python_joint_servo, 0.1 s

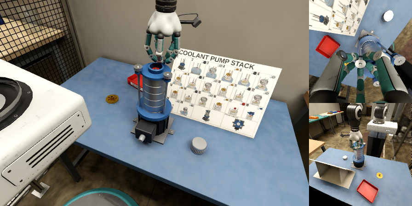R joints 10 20 117 0 43 -168, 517 -82 309, -1 -1 -100, -93 37 0, 27, tips 0 -22 147, 21 -7 146, 12 16 146, -13 18 147, -21 -7 146. Torso joints 804. Base. Camera 34 -304 584, 66 33 -68, 48 -88 3
arm.servo_j([0.176, 0.354, 2.034, -0.008, 0.756, -2.930])
arm.gripper.move(0.027)
arm.move_thumb(0.000, -0.022, 0.147)
arm.move_index(0.021, -0.007, 0.146)
arm.move_middle(0.012, 0.016, 0.146)
arm.move_ring(-0.013, 0.018, 0.147)
arm.move_little(-0.021, -0.007, 0.146)
torso.move(0.804)
base.move(0.000, 0.000, 0.000)

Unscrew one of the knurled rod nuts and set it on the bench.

arm.servo_j([0.179, 0.344, 2.042, 0.002, 0.750, -2.879])
arm.gripper.move(0.034)
arm.move_thumb(0.000, -0.025, 0.147)
arm.move_index(0.022, -0.008, 0.146)
arm.move_middle(0.015, 0.021, 0.146)
arm.move_ring(-0.014, 0.020, 0.147)
arm.move_little(-0.022, -0.007, 0.146)
